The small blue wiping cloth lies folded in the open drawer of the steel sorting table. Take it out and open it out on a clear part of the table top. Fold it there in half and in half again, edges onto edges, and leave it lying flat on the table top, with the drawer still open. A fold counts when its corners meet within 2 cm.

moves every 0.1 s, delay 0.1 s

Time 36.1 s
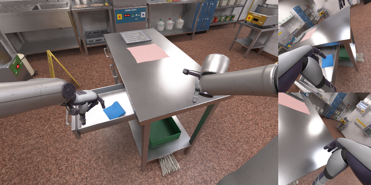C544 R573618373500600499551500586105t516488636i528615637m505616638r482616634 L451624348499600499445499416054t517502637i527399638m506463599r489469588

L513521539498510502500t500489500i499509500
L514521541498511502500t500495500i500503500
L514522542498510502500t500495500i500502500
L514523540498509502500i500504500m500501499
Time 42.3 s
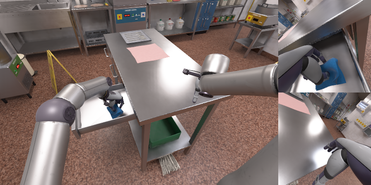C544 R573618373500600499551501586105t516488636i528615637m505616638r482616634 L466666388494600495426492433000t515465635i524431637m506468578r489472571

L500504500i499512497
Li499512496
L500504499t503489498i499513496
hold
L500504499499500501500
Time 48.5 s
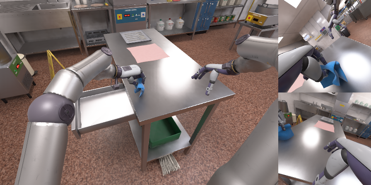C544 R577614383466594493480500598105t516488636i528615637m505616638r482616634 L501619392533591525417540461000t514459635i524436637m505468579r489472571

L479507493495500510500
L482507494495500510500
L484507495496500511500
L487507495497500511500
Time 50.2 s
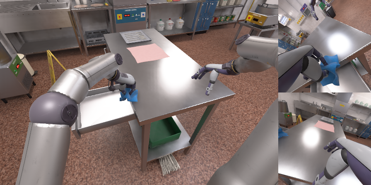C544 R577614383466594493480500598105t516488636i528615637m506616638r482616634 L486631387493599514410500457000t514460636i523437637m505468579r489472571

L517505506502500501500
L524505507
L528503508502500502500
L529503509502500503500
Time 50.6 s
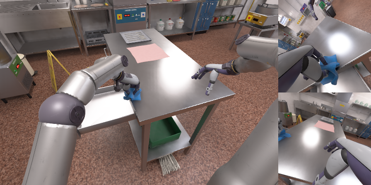C544 R577614383466594493480500598105t516488636i528615637m505616638r482616634 L494633389492598516410500457000t514460636i523437637m505468579r489472571

L531502510502500503500
L531502511502500502500
L532502510502500502500
L528502509502500502500
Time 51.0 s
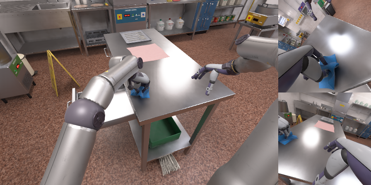C544 R577614383466594493480500598105t516488636i528615637m506616638r482616634 L507633394488598519410498457000t515460636i523437637m505468579r489472571

L521502507
L511502504501500501500
L504502502
hold
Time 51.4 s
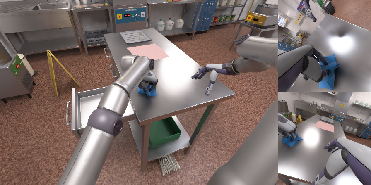C544 R577614383466594493480500598105t516488636i528615637m505616638r482616634 L514633396487597521410497457000t514460636i523437637m505468579r489472571

hold
hold
Lt503488497
Lt502501500i500499500m500500503r500500504
Lt502525503i502476503m500501509r500499510
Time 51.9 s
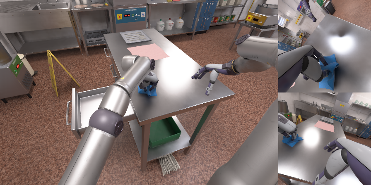C544 R577614383466594493480500598105t516488636i528615637m505616638r482616634 L514633396487597521410497457000t514461636i524437637m505468579r489472571

Lt502539502i504460502m500497512r500497513
Lt501538500i504459500m500497510r500498510
Li503467496m500496510r500498508
Lt500509498i502480495m500498508
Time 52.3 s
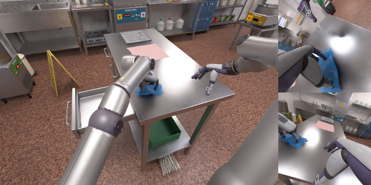C544 R577614383466594493480500598105t516488636i528615637m505616638r482616634 L514633396487597521410497457056t516502638i528393638m505465593r489470585

Lt500501500i500501500
Lt500493501i499515503m500501499r500501497
Lt501500500i499509502m500500501r500500501
L499502499t500502499i499505501
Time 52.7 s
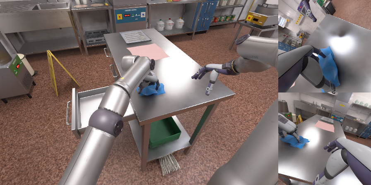C544 R577614383466594493480500598105t516488636i528615637m506616638r482616634 L514633396487597521410497457053t516500638i527396638m505465597r489470586

Lt500504499m500499502
Li500501501
hold
L499502500
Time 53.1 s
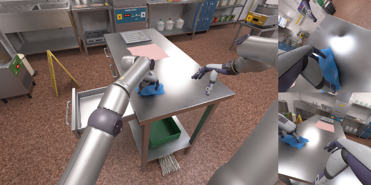C544 R577614383466594493480500598105t516488636i528615637m505616638r482616634 L514633396487597521410497457058t517504637i527395639m505464599r489469588

L499502500i500501500
hold
hold
L500501500i500501500
Li500501500
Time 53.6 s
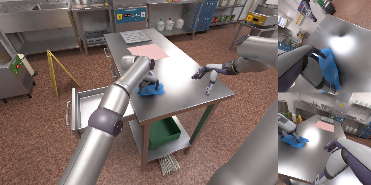C544 R577614383466594493480500598105t516488636i528615637m506616638r482616634 L514633396487597521410497457058t516504637i527395638m506464599r489469588

L499502499i500500499
L499502499i500499500
hold
L500501500
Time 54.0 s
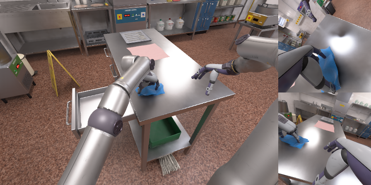C544 R577614383466594493480500598105t516488636i528615637m506616638r482616634 L514633396487597521410497457058t516504637i528394638m505464599r489469588

hold
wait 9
Li500500499
hold
hold
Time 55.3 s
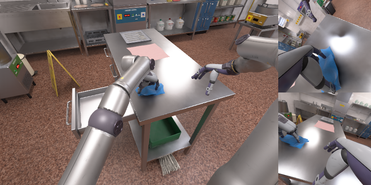C544 R577614383466594493480500598105t516488636i528615637m505616638r482616634 L514633396487597521410497457058t516504637i527395638m506464599r489469588

hold
hold
L499502500500500499500i500500501
L499503500501500497500
L499504499501500496500
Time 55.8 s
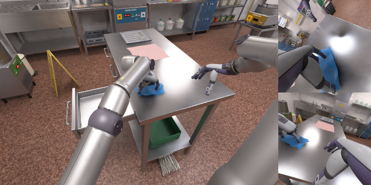C544 R577614383466594493480500598105t516488636i528615637m506616638r482616634 L514633396488597521410499457058t516504637i528394638m505464599r489469588

L499503499501501497500
L499502500501501498500
hold
hold
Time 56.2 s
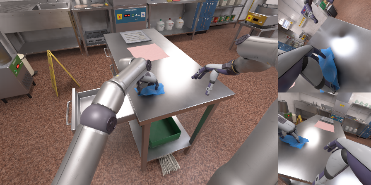C544 R577614383466594493480500598105t516488636i528615637m505616638r482616634 L514634396493597523409504458058t516504637i527394638m505464599r489469588

hold
Lt500506500i501494500
Lt500511498i501489498
Lt500510497i501489497
Lt501505499i501493497
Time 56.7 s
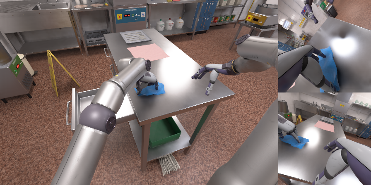C544 R577614383466594493480500598105t516488636i528615637m505616638r482616634 L514634396493597523409503458070t516511636i528386638m505464599r489469588

L500501500t500501500i500497498
Lt500498501i500499499
Li500501500
L500501500
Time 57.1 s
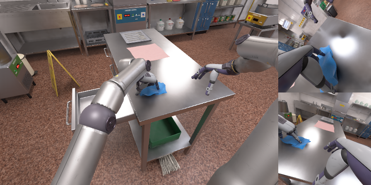C544 R577614383466594493480500598105t516488636i528615637m505616638r482616634 L514634396493597523409503458074t517513635i529381636m506464599r489469588

Li500504501
L500501500i499506502
L500502500i499508502
Li499509503
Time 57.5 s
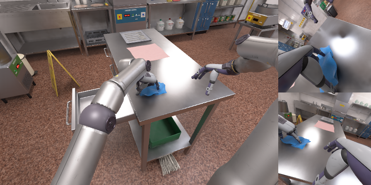C544 R577614383466594493480500598105t516488636i528615637m505616638r482616634 L514634396493597523409504458072t517513636i529384636m506464599r489469588

Li499510503
Li499510503
Li499510502
Li499509502
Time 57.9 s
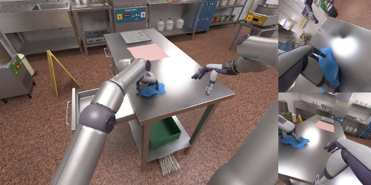C544 R577614383466594493480500598105t516488636i528615637m505616638r482616634 L514634396494597523409505458069t517512636i528390639m505464599r489469588

Li499509502
hold
L499503499
hold
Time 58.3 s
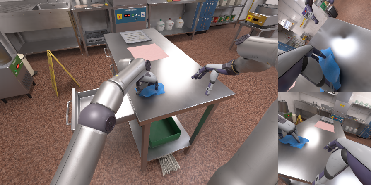C544 R577614383466594493480500598105t516488636i528615637m506616638r482616634 L514634396494597524409505458066t517512636i527395640m505464599r489469588

hold
hold
L499503499i500503500
hold
Li500502500
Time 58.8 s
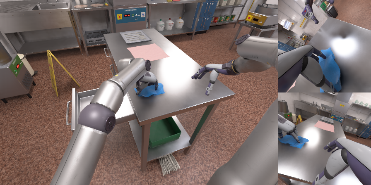C544 R577614383466594493480500598105t516488636i528615637m506616638r482616634 L514633396494597523409505458066t517512636i527396640m505464599r489469588

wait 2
Rm500499500
Rm500486501r501492501 Li500503501
Rm500452492r503464500
Rm500438479r506435483
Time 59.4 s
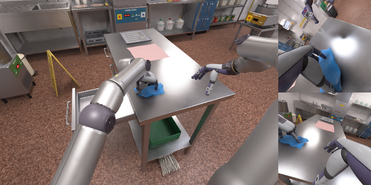C544 R577614383466594493480500598101t516488636i528615637m506596638r484603635 L514633396494597523409504458066t517512636i527396640m505464599r489469588

Rm500443464r505433465
Rm500469472r503454458 Li500502500
Rr501482477
Rm500495492r500494490 Li500501500
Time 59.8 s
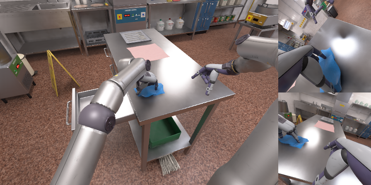C544 R577614383466594493480500598073t517488636i528615637m505540604r489533596 L514633396494597523409504458066t517512636i527396640m506464599r489469588

Rr500497493
hold
hold
hold
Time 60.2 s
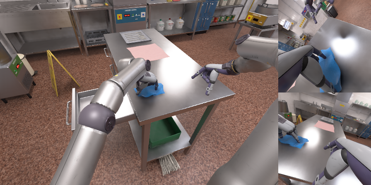C544 R577614383466594493480500598071t517488636i528615637m505537599r489530589 L514633396494597523409504458066t517512636i527396640m505464599r489469588

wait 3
R498501501t500505501i500495501 L500491500t500491501i500503500
R495501502t500510501i499489501 L499480500499499501500t500485501i500506499
R493501504t500512501i499487501 L496474498497493499500t500486501i500506499
R492502505t500512500i499489500 L493478496495488496500t500489500i500506499
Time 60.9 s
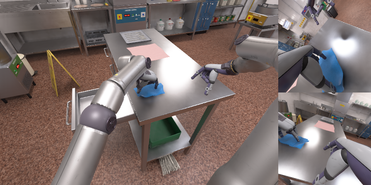C544 R576614384466594493480500598060t517495637i528606639m505537599r489530589 L514628396493597522410503456052t517501637i527400639m505464599r489469588

R491502505t500511500i499490500 L492484496494485495500t500489500i499508499
R489502505t500511500i499490500 L491490496493484495500t500489500i499509500
R488503507t500512500i499490500 L491494496493484495500t499500500i500500499
R486503508t500501500i500501500 L491495496494484495500t500496500i500505500m500501498r500501498
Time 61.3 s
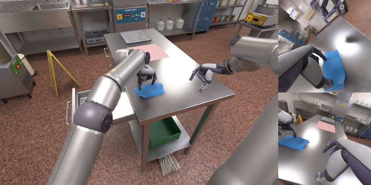C544 R572615386467594493481500598039t517509637i526593639m506537599r489530589 L510622394497599511423504437034t517488637i526410638m506464599r489469588

R486503508t500510499i499491499m500499497r500500497 L492497496494484495500t500500499i500502500m500500499r500501500
R485503508501500500500t499500500i500498500m500500499r500500499 L491497496494484495500t500497500i499505500m500499500r500500501
R485503508t500503500i500496500 L491498497495484495500t500497500m500499501r500500501
R485503508t500509499i499490498m500499500r500499500 L492499497496484495500t500495500i499506499m500500499r500500499
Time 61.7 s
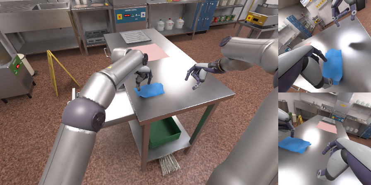C544 R565616390467594493480500598029t516516637i526587638m505536598r489530587 L507621392503600502441503420032t516487637i526413638m506463598r489470588

R485504508t501522496i498477495m500498495r500499495 L493499497496484495500t500499500i500501500m500501500r500499500
R484503509t500501500i500498500m500500501r500500501 L493499498497483495500t500498500i500503500r500499500
R484503508t500491501i501510502r500501502 L494499498498483495500t501500500i500498500m500500501
R485503508 L494501498498484496500t500499500
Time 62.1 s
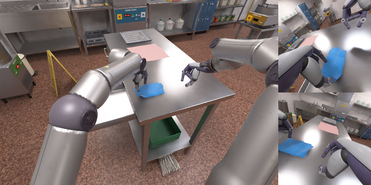C544 R558618393467594493480500598013t517526636i525576637m506536597r489530586 L504620390511599498463502407027t516484637i525416638m506464598r489469588

R485503508 L494501499498483496500t500501500i500498500
R484503509 L494501500499482495500t500501500
R485503508 L495502499500482495500
R486503508 L495502499500483496500
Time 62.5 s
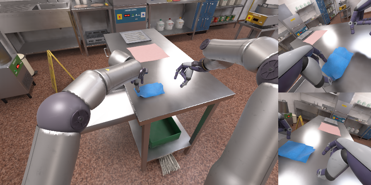C544 R552619397467594493481500598028t517517637i526586638m506536599r489531588 L501621390518598499488501401028t517484637i526414638m506464599r489469588

R487503508 L496502500500483496500
R487502507 L496502501500483496500
R489502506 L496502500500483496500
R491502505 L496502500500482496500
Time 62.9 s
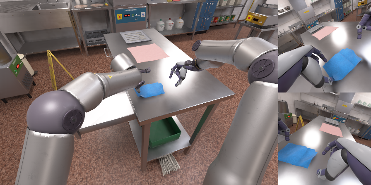C544 R546620400467594493481500598028t517516637i526586638m506536599r489531588 L500622390524597504514501401029t517484637i526414638m505464599r489469588

R492502504 L496503500500483496500
R494501503 L496502500500485496500
R495501503500500501500 L497502500500488496500
R496500502 L499501499500491497500
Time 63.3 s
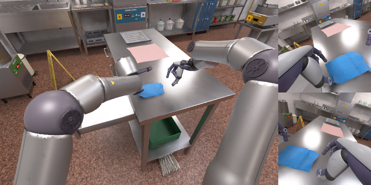C544 R543621402467594493481500598028t517516637i526586638m505536599r489531588 L498622390528595510537499407029t517484637i526414638m506464599r489469588

R498500501
L500500500
hold
hold
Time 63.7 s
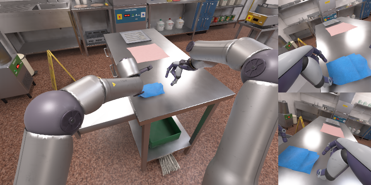C544 R542621402466594493481500598028t517516637i526586638m506536599r489531588 L498623390529595512542499409029t517484637i526414638m505464599r489469588

R494503501499503502500t500501500i500499500 L503503505500500498500t500498500i500502500
R488507503498506504500t500505500i499495499m500500499r500500499 L507506509500499495500t500496500i500503500m500500499r500501499
R483510505497509505500t500502500i500498500m500500499r500500501 L509510513500499493500t500498500i500501500m500499500r500501500
R481511504497511506500m500500501r500500501 L510511514500499493500t500496500i500504500m500500499r500501499
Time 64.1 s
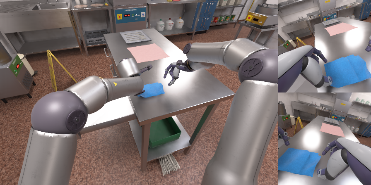C544 R538623403462592493489503599023t517519637i525583638m505536598r489531588 L501625394535593512542496410025t517482637i525416638m506464598r489469588

R483514504497510506500m500500501 L508514511500499494500t499500500i500500501m500500501r500500501
R487515503498507505500 L505515506501500496500t500501500
R492517502499504503500 L502515503501500498500i500498500
R497516500 L501513501
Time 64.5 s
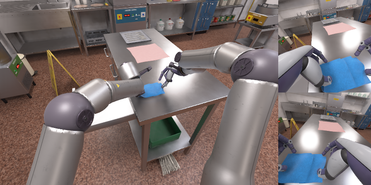C544 R531630404455589495500506600025t517519637i525584638m505536599r489531589 L504631397540591512543493410025t517482637i525416639m505463599r489470588

R500511500 L500507501
hold
R501500500
hold
L500500500
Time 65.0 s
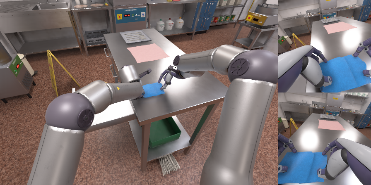C544 R532633404455589495500505600025t517519637i525584638m505536599r489531589 L504633397540591513543494410026t517482637i525416638m505463599r489470589

R500502500 L500502500
R500503500 L500503500
R500504500 L500504500
R500503500 L500504500
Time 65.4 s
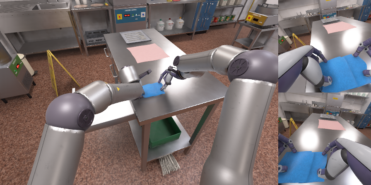C544 R532634404455589495500505600025t517519637i525584638m506536599r489531589 L504634397540591513543494410026t517482637i525416638m505463599r489470589

R500503500 L500504500
R500503500 L500504500
Lt499499500
hold
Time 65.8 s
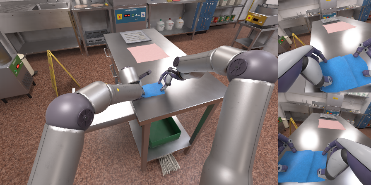C544 R532635404455589495500505600025t517519637i525584638m506536599r489531589 L504634397541590513543494410026t517482637i525416638m506463599r489470589

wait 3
R500501500 L500504500
R500502500
R500504500
R500504500 Lt498498500
